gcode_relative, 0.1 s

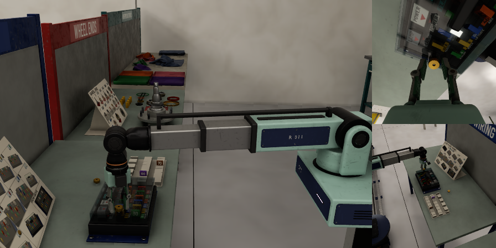R 770 86 954, 0 0 -100, -89 -45 0, 35. Base. Camera 556 1092 1578, 0 -95 -32, -100 -1 2

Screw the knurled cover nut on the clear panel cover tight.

G91 G1 X0.0 Y0.0 Z0.0 A0.0 B0.0 C13.2 S35.5
